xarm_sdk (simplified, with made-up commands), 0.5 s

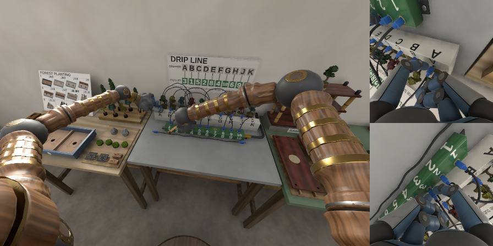R 785 120 60, 64 7 -77, 77 -2 64, 0, tips 0 33 125, 17 1 178, 0 -27 67, -10 0 174. L 884 319 93, 51 -51 -69, -48 49 -73, 0, tips 0 -33 125, 22 0 178, 0 27 67, -23 0 178. Base. Camera 119 16 700, 72 12 -68, 16 -99 0
right.set_servo_cartesian([785.3, 119.6, 60.4, 140.4, -3.6, 91.6])
right.set_gripper_position(0)
right.move_thumb(0.0, 33.1, 124.7)
right.move_index(16.8, 0.8, 178.1)
right.move_middle(-0.1, -26.6, 67.2)
right.move_ring(-10.2, 0.2, 173.9)
left.set_servo_cartesian([884.2, 319.1, 92.9, -133.5, 0.4, -135.5])
left.set_gripper_position(0)
left.move_thumb(0.0, -32.6, 125.2)
left.move_index(22.2, -0.2, 177.7)
left.move_middle(-0.1, 26.5, 67.3)
left.move_ring(-22.6, -0.4, 177.7)
base.move(0.0, 0.0, 0.0)

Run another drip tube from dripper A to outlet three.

right.set_servo_cartesian([785.7, 119.2, 58.7, 140.4, -3.5, 91.5])
right.move_thumb(0.0, 33.9, 119.4)
right.move_index(22.8, 0.9, 178.1)
right.move_middle(0.9, 8.4, 26.2)
right.move_ring(-16.2, 0.2, 173.9)
left.set_servo_cartesian([884.5, 319.2, 92.6, -133.5, 0.4, -135.5])
left.set_gripper_position(1)
left.move_thumb(0.0, -33.8, 120.0)
left.move_index(22.2, -0.2, 179.0)
left.move_middle(1.0, -8.2, 26.2)
left.move_ring(-22.5, -0.6, 177.6)
